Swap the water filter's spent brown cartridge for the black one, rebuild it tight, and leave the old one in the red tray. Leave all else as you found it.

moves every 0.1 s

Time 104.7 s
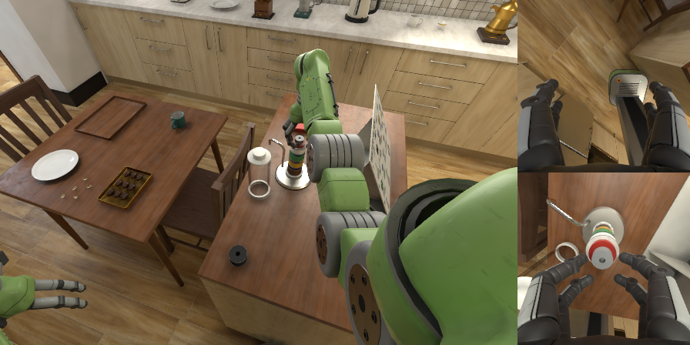C551 R535648407500600493600500492045t518469647i518530647m482525646r482475646e537592334 L388649278500600499588501547126t518574647i518426647m482426647r482574647e440612227 E472550

R492499499500555500500m500505501r500495501
R492500501500557500500m500503501
R493500503500557500500
R494498505500556500500r500499500
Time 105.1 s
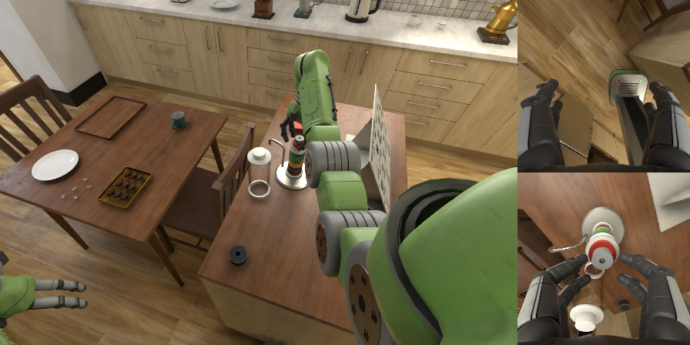C551 R532648409495600495562500422044t518470647i518530646m482529647r482471646e537597335 L388649278500600499588501547126t518574647i518426647m482426647r482574647e440612227 E472550

R495498506500556500500
R497499506500557500500
R499499506500557500500
R501499506500556500500
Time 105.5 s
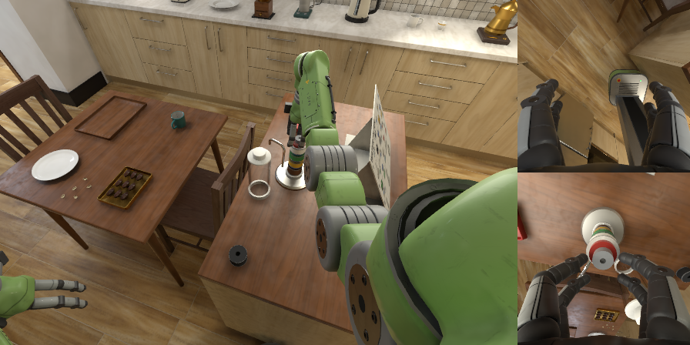C551 R531648412493600500484499401044t518470647i518530646m482529647r482471646e537601336 L388649278500600499588501547126t518574647i518426647m482426647r482574647e440612227 E472550

R503499506501556500500
R504500505501557499500
R505499503500557500500
R505498502500557500500
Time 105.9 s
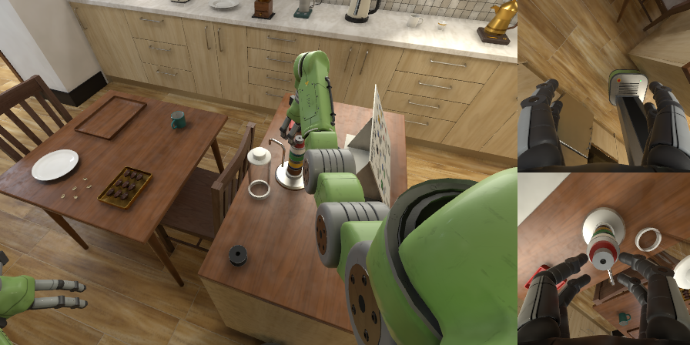C551 R533648414496600505417500444044t518470647i518530646m482529647r482471646e537603336 L388649278500600499588501547126t518574647i518426647m482426647r482574647e440612227 E472550

R507498501500557500500
R508499500500557500500
R508499498500556500500
R508499497500556500500
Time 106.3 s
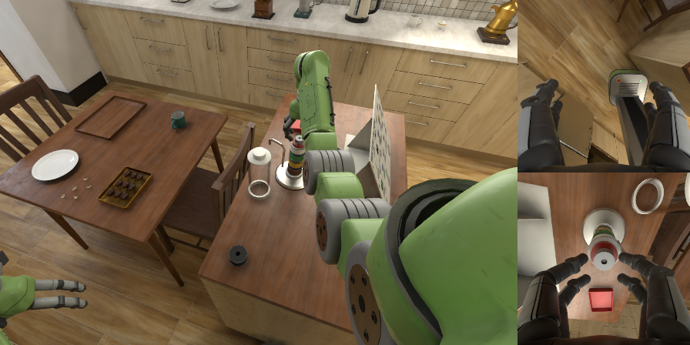C551 R536648415501600506403500524044t518470647i518530646m482529647r482471646e537604336 L388649278500600499588501547126t518574647i518426647m482426647r482574647e440612227 E472550

R508499495500556500500
R507499494500557500500
R505499493500557500500
R504499492500557499500
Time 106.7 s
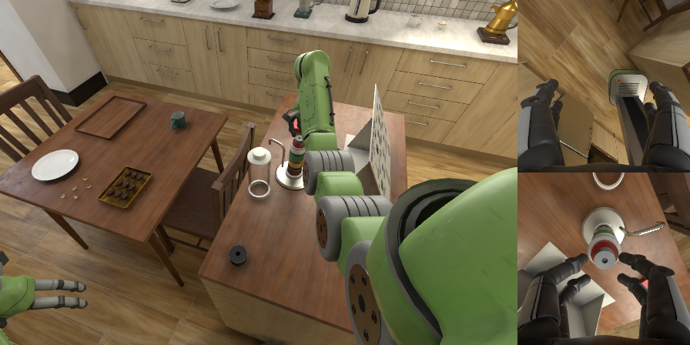C551 R539648413506600503452500588044t518470647i518530646m482529647r482471646e537605336 L388649278500600499588501547126t518574647i518426647m482426647r482574647e440612227 E472550

R502499491500556499500
R500498490500556500500
R499499490500557500500
R498499491500553500500
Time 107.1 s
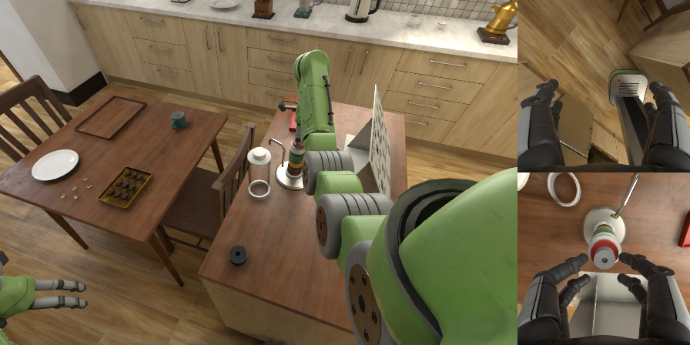C551 R539648410507600498531500595044t518470647i518530646m482529647r482471646e537605336 L388649278500600499588501547126t518574647i518426647m482426647r482574647e440612227 E472550

R498499494500534500500
hold
hold
hold
R500498498501500500500t501506500i500495500m500494500r500505500
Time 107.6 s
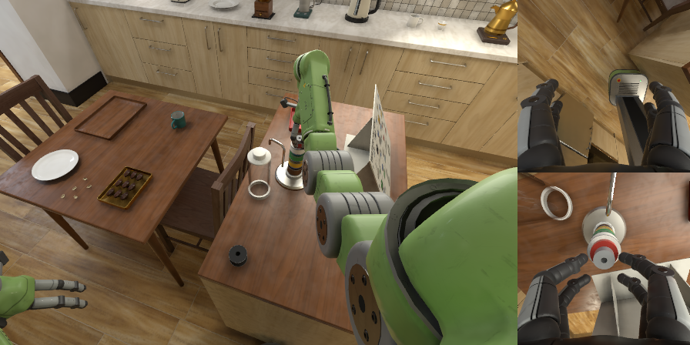C551 R539648409506600496549500587044t518470647i518530646m482529647r482471646e537605336 L388649278500600499588501547126t518574647i518426647m482426647r482574647e440612227 E472550

Rt501512500i500489500m500489500r500511500
Rt500513500i500488500m500488500r500512500
Rt500511500i500488500m500488500r500512500
Rt500500499i500501500m500494500r500505500
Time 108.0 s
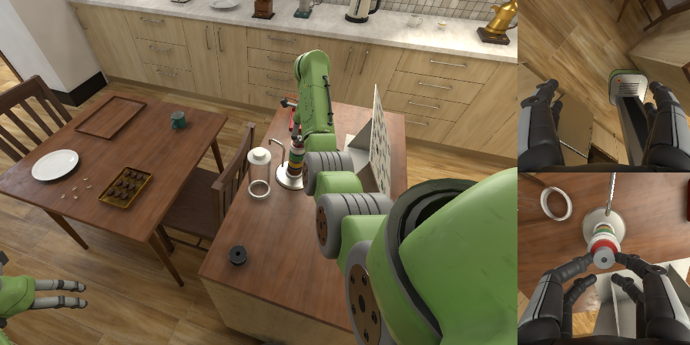C551 R539648409506600497550499587026t518480648i518522647m482517647r482482647e537606336 L388649278500600499588501547126t518574647i518426647m482426647r482574647e440612227 E472550

Ri500501499m500496500r500505500
R500500500500488500500t500507497i500492497m500496498r500503498
R502499503500468500500t500511497i500486496m500492496r500508497
R502498505500452500500t500513497i500483495m500489495r500510496
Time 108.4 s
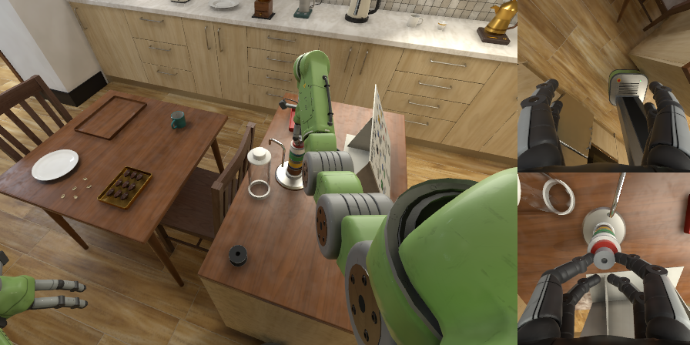C551 R539648410506600498530500595025t519481647i518522647m482511645r482488645e537606336 L388649278500600499588501547126t518574647i518426647m482426647r482574647e440612227 E472550

R502498505500447500500t500513496r500508497
R500498506500447500500
R498498506500447500500m500497499
R496498505501446500500
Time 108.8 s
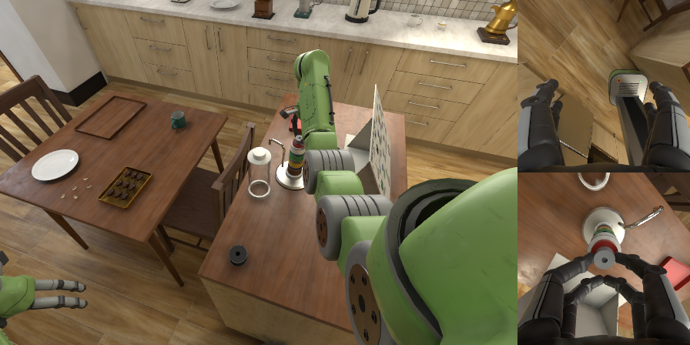C551 R539648413506600503455500589024t519482647i518522647m482506643r482493643e537605336 L388649278500600499588501547126t518574647i518426647m482426647r482574647e440612227 E472550

R494499504501446500500
R493499503500447500500
R493498501500447500500
R492498500500446500500
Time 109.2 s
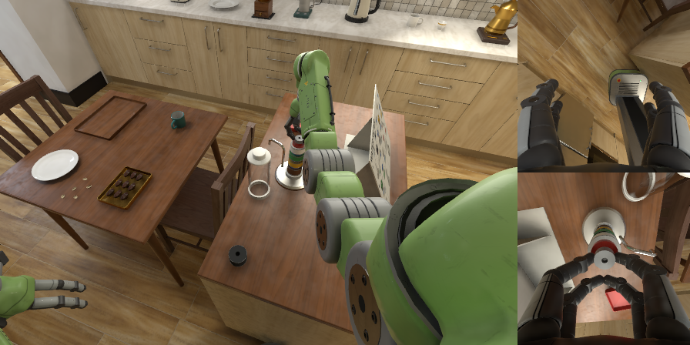C551 R536648415502600506405500532024t519482647i518522647m482506643r482493643e537604336 L388649278500600499588501547126t518574647i518426647m482426647r482574647e440612227 E472550

R492498498500446500500
R492497496500447500500
R492498495500447500500
R493498494500446500500
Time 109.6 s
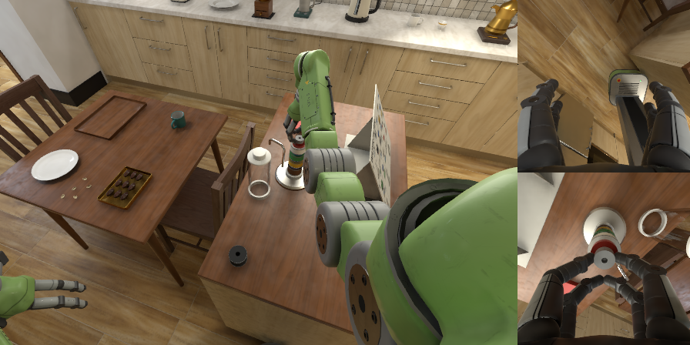C551 R534648415497600506410500456024t519481647i518522647m482506643r482493643e537603335 L388649277500600499588501547126t518574647i518426647m482426647r482574647e440612226 E472550

R493498492500447500500
R494499491500447500500
R496499490500446500500
R498498489500446500500
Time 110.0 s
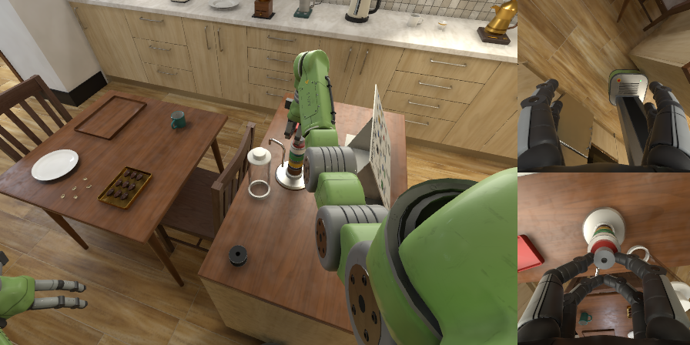C551 R531648413494600502467500405024t519481647i518521647m482506643r482493643e537601335 L388649277500600499588501547126t518574647i518426647m482426647r482574647e440612227 E472550

R500498489499447500500
R501498489499447500500
R503498489500447500500
R504498490500447500500
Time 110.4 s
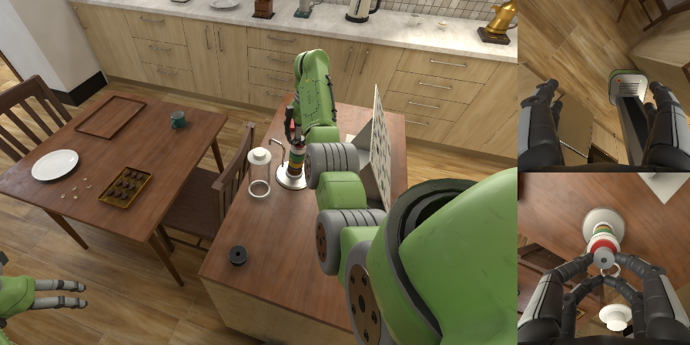C551 R531648409494600497543500410024t519481647i518521647m482506643r482493643e537598334 L388649277500600499588501547126t518574647i518426647m482426647r482574647e440612227 E472550

R506499491500447500500
R507499493500446500500
R508499494500446499500
R506498496500458499500
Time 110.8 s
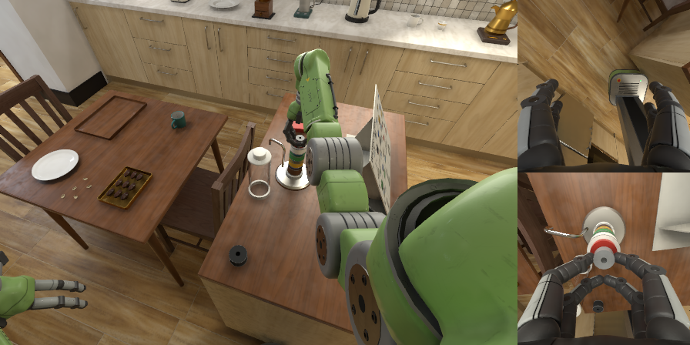C551 R534648407498600494594500467024t519481647i518521647m482506643r482493643e537593334 L388649278500600499588501547126t518574647i518426647m482426647r482574647e440612227 E472550

R503496497500479500500
R501493498
R501491498
R500492498
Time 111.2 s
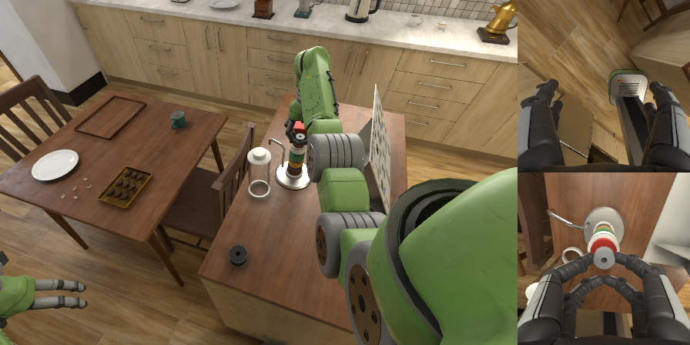C551 R535646407499600493599500485024t519481647i518521647m482506643r482493643e537591334 L388649278500600499588501547126t518574647i518426647m482426647r482574647e440612227 E472550

R500495498
hold
hold
hold
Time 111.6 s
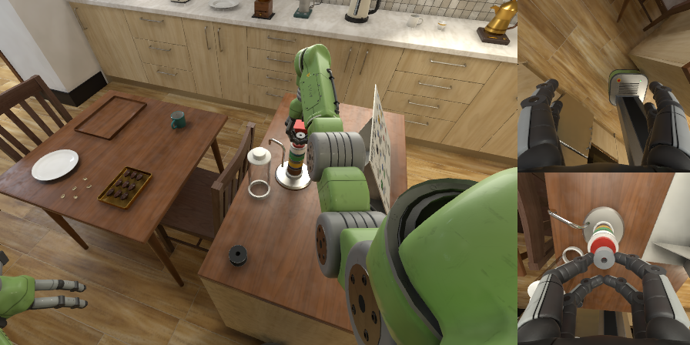C551 R535645407499600493599500485024t519481647i518521647m482506643r482493643e537590334 L388649278500600499588501547126t518574647i518426647m482426647r482574647e440612227 E472550

R500492497
R500486494
R500483487500501500500
R499487478
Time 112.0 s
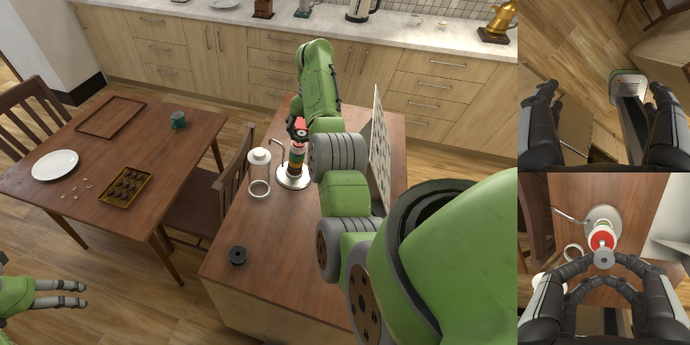C551 R535640404499600494599500484024t519481647i518521647m482506643r482493643e537589332 L388649278500600499588501547126t518574647i518426647m482426647r482574647e440612227 E472550

R497495467500502499500
R494505458499502499500
R491515454499503500500
R490522454499503500500
